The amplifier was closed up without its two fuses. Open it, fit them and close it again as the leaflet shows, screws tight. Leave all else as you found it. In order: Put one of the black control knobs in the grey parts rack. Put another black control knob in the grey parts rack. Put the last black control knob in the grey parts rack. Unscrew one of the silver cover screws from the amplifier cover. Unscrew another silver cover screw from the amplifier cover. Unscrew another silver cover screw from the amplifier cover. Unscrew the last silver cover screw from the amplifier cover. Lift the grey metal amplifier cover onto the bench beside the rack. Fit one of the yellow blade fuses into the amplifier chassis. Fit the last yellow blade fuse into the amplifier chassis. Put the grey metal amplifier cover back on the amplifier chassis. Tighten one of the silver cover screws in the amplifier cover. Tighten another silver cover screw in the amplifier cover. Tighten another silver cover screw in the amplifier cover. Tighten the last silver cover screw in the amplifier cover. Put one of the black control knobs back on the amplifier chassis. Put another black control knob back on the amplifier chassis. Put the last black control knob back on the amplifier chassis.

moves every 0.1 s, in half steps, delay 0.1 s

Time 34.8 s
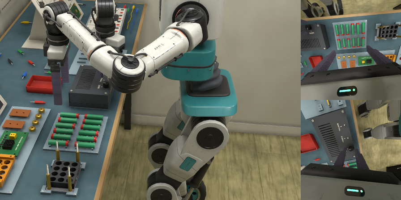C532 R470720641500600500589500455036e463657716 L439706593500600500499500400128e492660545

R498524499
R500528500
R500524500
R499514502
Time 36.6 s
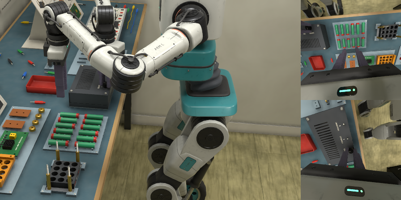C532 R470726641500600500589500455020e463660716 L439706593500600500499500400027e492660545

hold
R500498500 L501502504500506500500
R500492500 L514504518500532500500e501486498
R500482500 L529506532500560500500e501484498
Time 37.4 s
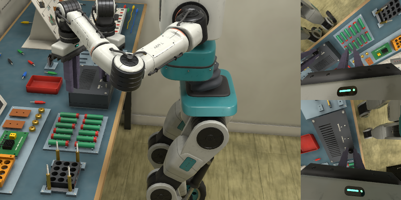C532 R470719643500600500589500455020e463657717 L447708602499600500443499418018e492659545

R510490598e498492593 L536508543501574498500
R510502610 L536508543501574498500
R511508617 L535506540500572500500
R511510617 L535506540500572500500
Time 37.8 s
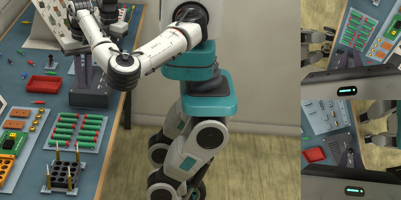C532 R471717661499600499589500455020e463656736 L454709611500600500410500456018e489661547

R511512617 L537506541501574498500
R511516615 L537508541501574498500e481502518
R509520614 L535508540502572501500e484484514
R507526614 L535506540502572501500e481482518
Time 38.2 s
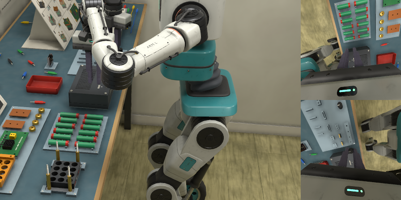C532 R473720690499600499589500455020e471658763 L463711621500600500402500518018e485662551

R508530612 L535506538501574498500e477494525
R508532610 L534506536501568498500
R507538601 L521504522500542500500
R506548586
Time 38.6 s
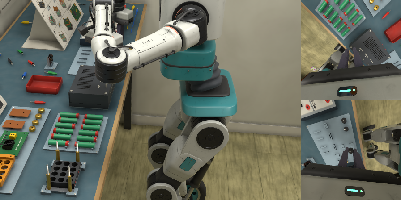C532 R474726712500600499589500455020e490660786 L469712628500600500421500562018e480660555

R502558554
R501564521 L498500499
R499548504
R500526500
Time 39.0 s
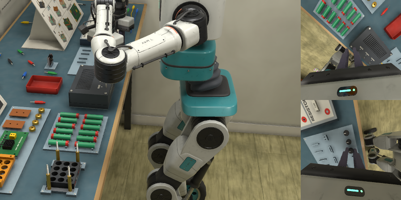C532 R475740725500600500589500455020e503663794 L470713629500600500425500567018e480660556

hold
R500502500
hold
hold
R500502500500500500516
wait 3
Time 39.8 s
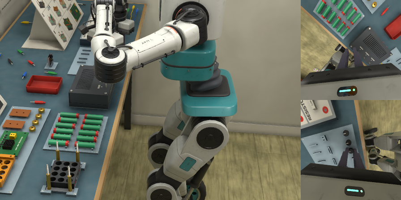C532 R475741725500600500589500455020e503665794 L470713629500600500425500566018e480660556

hold
hold
R500486500e498490499 L500504500500524500500
R500464500e498478501 L500514500500566500500
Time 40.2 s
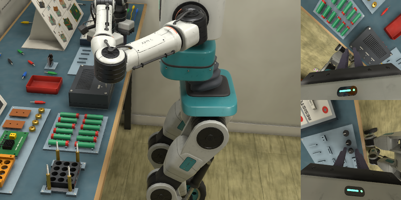C532 R475742725500600500589500455036e503665794 L470713629500600500425500566018e480660556

R497440497500506500500 L500520500500594500500
R492420490500514500500 L498520501500602500500
R482426475501540498500 L499520502502602501500
R467452454501578498500 L499520502502602501500
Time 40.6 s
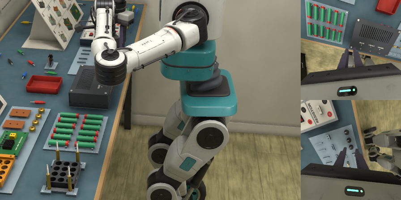C532 R474729724499600500587501450036e501660794 L470716629500600499479501598018e480662556

R456476439500602500500 L498520499500604500500
R451490433500610500500e428498442 L498520499500604500500e503502497
R451496433500610500500e435498440 L500520500500602500500e503502495
R453498434500610500500e442502437 L499520502500602500500e501502498
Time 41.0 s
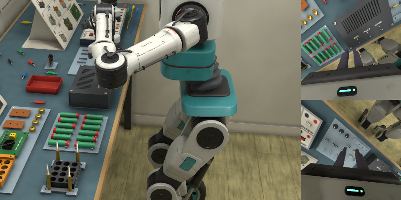C532 R467722713500600500544500410036e487658783 L470720630500600500546500589018e481664556

R453498434499612502500e448504437 L499516502500580500500
R451498433499610502500e453504434 L498506499502538501500
R451498433498610501500e460504438
R453498434498610501500 L500500500
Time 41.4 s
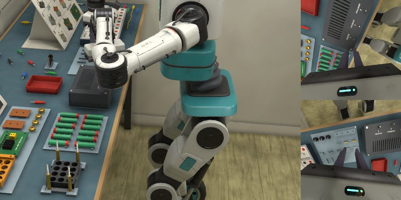C532 R455721697501600501451501413036e474659768 L470724630500600500591500542018e481664556

R455504436499606502500
R458512441499600502500
R468514456499572502500
R486508482499532502500
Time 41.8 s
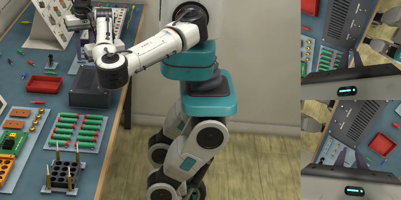C532 R445722682501600501403501475036e467661753 L470724630500600500591500542018e481664556

R499504498
hold
hold
R500512500499504502482 L500512500500504500500
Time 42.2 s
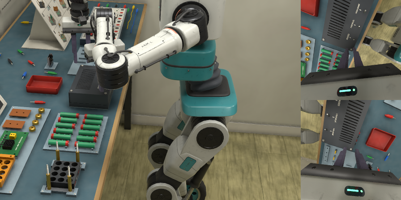C532 R444724680500600500401500489036e466662751 L470724630500600500591500542018e481664556

R499522502500508500500 L502522501500506500500
R499524502500506500500 L502524501500504500500
R498518499 L500518500
R501510498 L500510500
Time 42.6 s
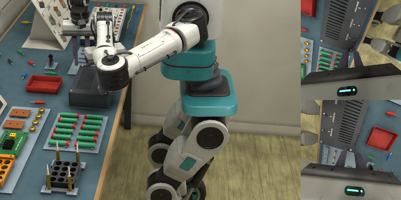C532 R443727680500600500400500493030e467664751 L470727630500600500592500539018e482666556

hold
hold
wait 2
R500500500500496500482 L500502500500498500482
R500498500500494500500 L500500500500494500500
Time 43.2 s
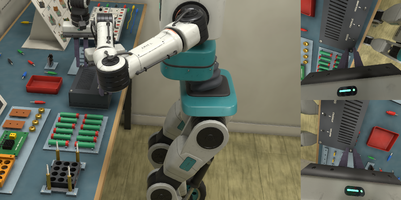C532 R443728680500600500400500494018e467664751 L470728630500600500592500539018e482667555

R500498500500494500500e499492502 L500498500500492500500
R500498500500486500500e499490502 L500498500500486500500
R500500500500448500500 L498500499500448500500
R498500499500410500500 L498498499500408500500
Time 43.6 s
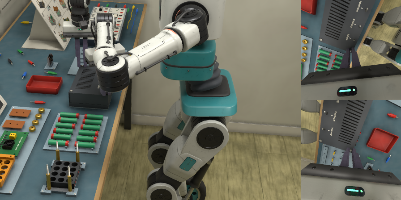C532 R444728680500600500401500486008e467663751 L470728630500600500589500545008e482667556

R498500499500392500500 L500498500500392500500
R500500500500388500500 L500498500498390499500
R500500500500388500500e498488499 L500498500498388499500
R500500500500388500500 L500498500500388500500
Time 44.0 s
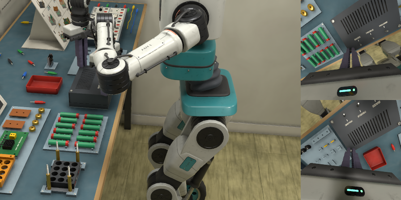C532 R443728680500600500438500421008e467662752 L470728630500600500533500595008e482669556

R500500500500388500500 L500498500499388502500
R500500500500390500500 L500498500500388500500
R500500500500390500500e499490498 L500498500500390500500e500500500
R500500500500388500500 L500498500500390500500
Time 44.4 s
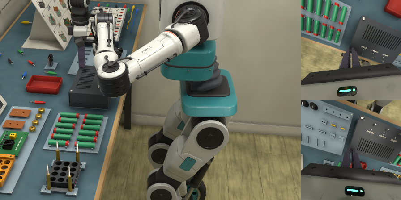C532 R443728680500600500519500402008e467661752 L470728630500600500449500586008e482671556

R500500500500388500500 L500498500500388500500
R500500500502388501500 L500498500500388500500
R499500502502388501500e499492498 L500498500500388500500
R499500502500388500500 L500498500500388500500
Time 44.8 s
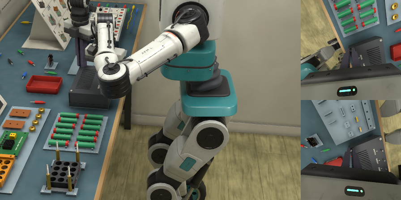C532 R443728680500600500587500451008e466660752 L470728630500600500402500518008e483673556

R499500502500390500500 L500498500501388498500
R499500502500390500500e499492498 L500498500501390498500
R498500501499388502500 L500498500498390499500e496492501
R498500501499388502500 L498498499498388499500e494482498
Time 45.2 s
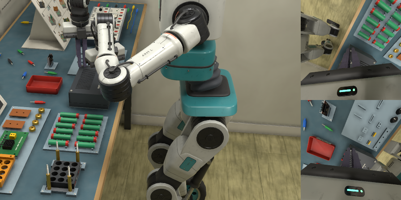C532 R444728680501600500594499533008e466658751 L470728630500600501422500437008e483675557

R498500501499388502500 L498498499500388500500
R498500501500388500500 L498498499500388500500
R498498501500390500500 L498498499500388500500
R498498501499390502500e500492500 L498498499500388500500e499492498
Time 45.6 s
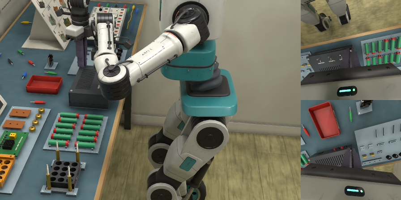C532 R444728680501600500536500593008e466657752 L470728630500600500497500400008e483674557

R498498501499388502500 L498498499499388502500
R498498499499388502500 L498498499499388502500e500498500
R498498499499388502500 L498498499500390500500
R498498499500396500500 L498498499500396500500
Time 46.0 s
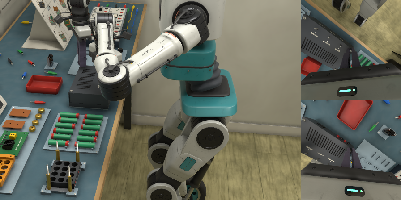C532 R444728680500600500453500588008e466656752 L470728630500600500574500432008e483674557

R498498499500436500500 L498498499500436500500
L498498499499478502500
hold
hold
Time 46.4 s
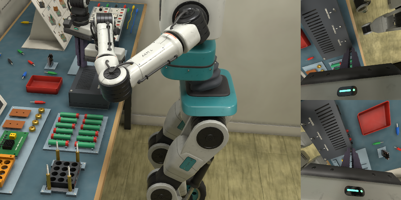C532 R444728680500600500416500555008e466657751 L470728630500600500597500476008e483676557

R498498499500498500514 L498498499500498500514
R498498499500496500509 L498498499500498500508
R498498499499502502500 L498498499500504500500
R498498499499516502500 L500498500500518500500
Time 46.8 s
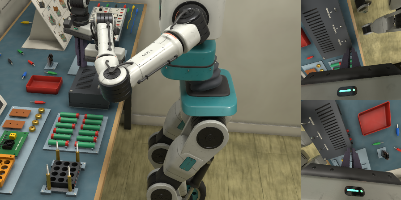C532 R444728680501600500415500553008e466657751 L470728630500600500598500478009e483676557

R498498499500556500500e500498500 L502500501500556500500
R502502501500594500500 L502502501500594500500
R502502501500608500500e500502500 L500500500500610500500
R500500500500612500500 L500500500500612500500
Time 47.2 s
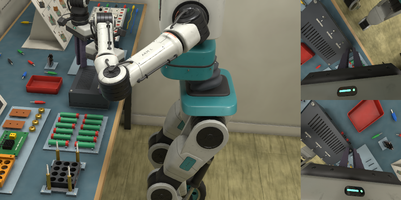C532 R443728680500600500435500576017e466657751 L470728630500600500586500450016e483674557

R500500500500612500500 L500500500500612500500e497484495
R500500500500612500500 L500500500500612500500
R500500500500612500500e500498500 L500500500500612500500
R500500500500612500500 L500500500500610500500
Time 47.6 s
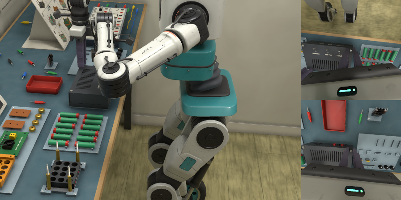C532 R443728680500600500526500597017e466658752 L470728630500600500507500400016e482672557

R501500498500612500500 L501500498500610500500
R502500501500612500500 L500500500500612500500
R500500500500612500500e500500500 L500500500500612500500
R500500500500612500500 L500500500500612500500
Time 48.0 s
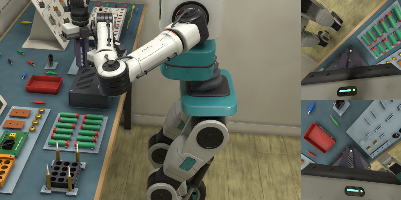C532 R443728680500600500590500543017e466658752 L470728630500600500429500429016e482670556

R500500500500612500500 L500500500500612500500
R500500500500612500500 L500500500500612500500
R500500500500612500500e501500498 L500500500500612500500e496484499
R500500500501612498500 L500500500500612500500
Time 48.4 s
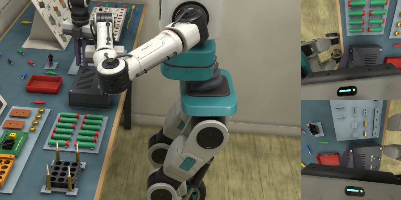C532 R443728680499600500591500460017e467659752 L470728630500600500400500508016e482668556

R500500500501612498500 L500498500500612500500
R500500500500612500500 L500500500500612500500
R500500500500612500500e500500500 L500500500502612501500
R500500500500612500500 L500500500502612501500
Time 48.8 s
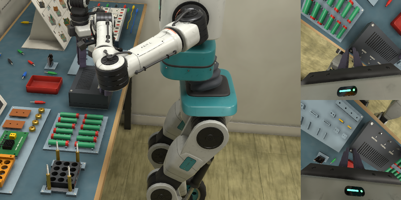C532 R443728680500600500529500404017e466660751 L470728630500600500441501581016e481666556

R500500500500612500500 L500500500500612500500
R500500500500612500500 L500500500500612500500
R500500500500612500500e501506502 L500500500500612500500
R501500498500612500500 L500500500500612500500e499488498
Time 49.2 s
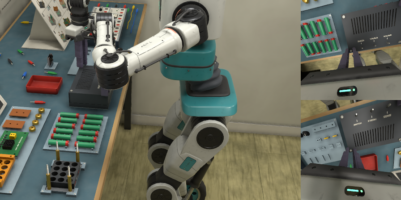C532 R443728680500600500446500416017e467662751 L470728630500600500523500597016e481665556

R500500500500612500500 L499500502502612501500
R500500500499604502500 L500500500500604500500
R500500500499564502500 L500500500500564500500
L500498500500522500500
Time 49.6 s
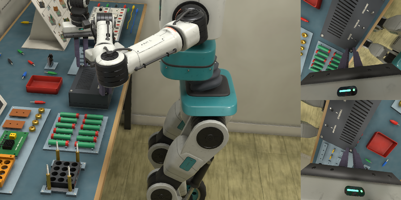C532 R443728680500600500401500484017e467663751 L470728630500600500588500548016e481663556

hold
L500500500
R500500500500500500484 L500502500500498500484
R500502500500498500500 L500502500500496500500
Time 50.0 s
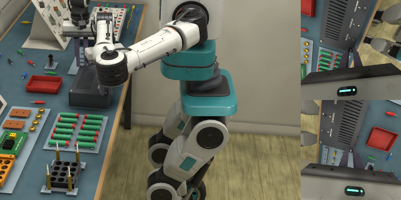C532 R443728680500600500400500493017e467663751 L470728630500600500592500539016e481663556

R500502500500494500500 L500500500500494500500
R500500500501492498500 L500500500500494500500
R500500500500486500500 L500500500500486500500
R500500500500450500500 L500500500500448500500
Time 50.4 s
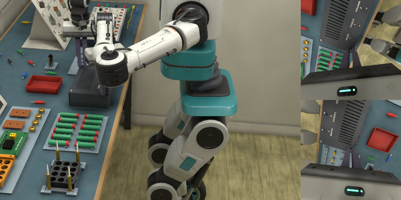C532 R444728680500600500401500490008e467663751 L470728630500600500591500542008e481663556

R500500500500408500500e498488499 L500500500500408500500
R498500499500392500500 L500500500500392500500
R498500499500390500500 L500500500500390500500e501502498
R498500499500388500500 L500500500500388500500
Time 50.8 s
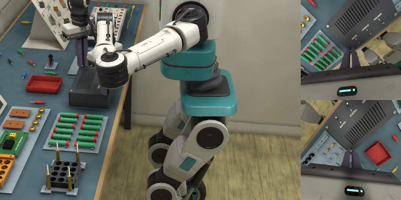C532 R444728680500600500423500436008e467662751 L470728630500600500552500586007e481664556

R498500499500388500500e499490502 L500500500500388500500
R498500499500388500500 L500500500500390500500
R498500499499388502500 L500500500500388500500
R498500499499388502500 L500500500500388500500
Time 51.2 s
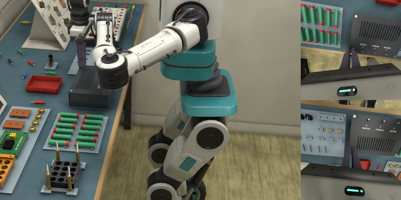C532 R444728680500600500487500401008e466660751 L470728630500600500479500598007e481665556

R498500499500390500500e499488502 L500500500500390500500
R498500499500390500500 L500500500500388500500
R498500499500388500500 L500500500500388500500e500500500
R498500499499388502500 L500500500500390500500
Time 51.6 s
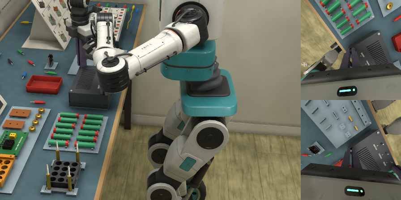C532 R444728680501600500567500425008e466659751 L470728630500600500412500548007e482668556

R498500499499388502500 L500500500500388500500
R498500499500388500500 L500500500500388500500
R498500499500388500500e499492498 L500500500500388500500
R498500499500390500500 L500500500500388500500
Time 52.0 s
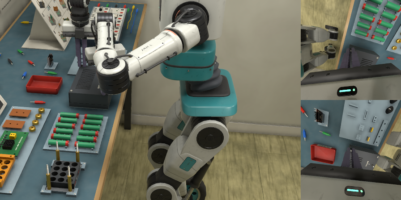C532 R444728680500600500599500513008e466659751 L470728630500600500411500455007e482669556

R498500499499390502500 L500500500501390498500
R500500500498388501500 L500500500501390498500
R500498500498388499500e499492502 L500500500500388500500e502504501
R500498500500388500500 L500500500500388500500
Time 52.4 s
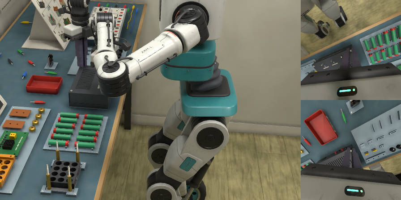C532 R443728680500600500555500584008e466658752 L470728630500600500475500403007e482671556

R500498500500388500500 L498500499500388500500
R500498500500388500500 L498500499500388500500
R500498500500390500500e499492498 L498500499500388500500
R500498500500390500500 L500500500500388500500
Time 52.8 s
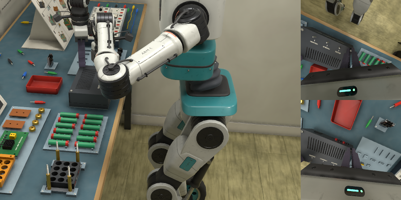C532 R443728680500600500472500596008e466657751 L470728630500600500557500418007e483673557

R500498500500396500500 L500500500499396502500e499504502
R500498500500436500500 L500500500499436502500
R500498500500478500500
L500500500500498500500
